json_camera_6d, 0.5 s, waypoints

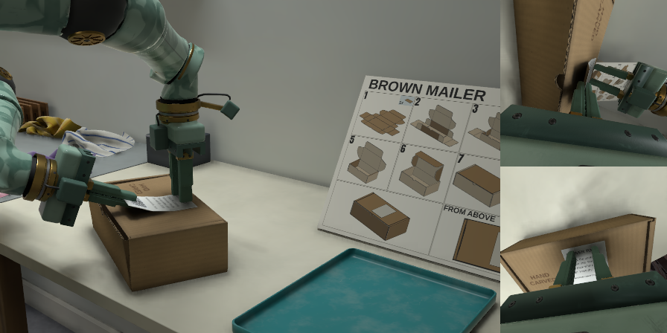R -112 40 978, 0 96 28, 43 25 -87, 28. L -194 51 940, 84 25 49, 34 -94 -10, 0. Base. Camera 1196, 0 -96 -28
{"right": {"position": [-0.112, 0.040, 0.978], "rotation": [0.903, -0.125, 0.411, 0.430, 0.254, -0.866], "gripper": 0.028}, "left": {"position": [-0.194, 0.051, 0.940], "rotation": [-0.436, -0.248, 0.865, 0.335, -0.937, -0.100], "gripper": 0.000}, "base": [0.000, 0.000, 0.000]}

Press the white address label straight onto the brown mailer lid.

{"right": {"position": [-0.113, 0.046, 0.980], "rotation": [0.903, -0.121, 0.413, 0.431, 0.256, -0.865], "gripper": 0.028}, "left": {"position": [-0.195, 0.051, 0.939], "rotation": [-0.436, -0.246, 0.866, 0.326, -0.940, -0.103], "gripper": 0.000}, "base": [0.000, -0.001, 0.000]}
